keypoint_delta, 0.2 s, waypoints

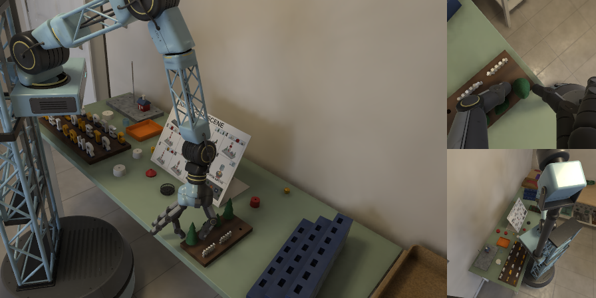R -30 890 872, -2 94 -34, -100 -4 -5, 42, tips 0 -33 176, 30 125 157, 0 32 178, -30 124 157. Base. Camera 951, 4 54 84, 100 -8 0

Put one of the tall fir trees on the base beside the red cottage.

R500501501491500499508501500t500504500i500500500m500496500r500500500 B500500500
